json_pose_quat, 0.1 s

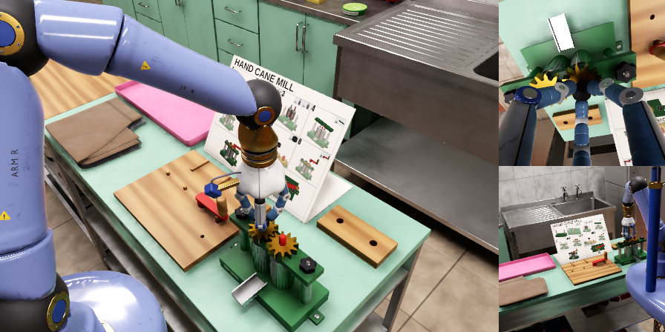R 453 -34 162, 0 0 -100, 71 70 0, 18, tips 0 -16 146, 14 8 146, -16 9 146. Base. Camera 116 -414 720, 49 59 -64, 74 -67 -5
{"arm": {"position": [0.453, -0.034, 0.162], "rotation": [0.001, 0.387, 0.922, -0.001], "gripper": 0.018, "thumb": [0.000, -0.016, 0.146], "index": [0.014, 0.008, 0.146], "middle": [-0.016, 0.009, 0.146]}, "base": [0.000, 0.000, 0.000]}

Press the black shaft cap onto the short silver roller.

{"arm": {"position": [0.453, -0.034, 0.158], "gripper": 0.003, "thumb": [0.000, 0.000, 0.137], "index": [-0.008, -0.003, 0.132], "middle": [0.005, -0.003, 0.133]}}
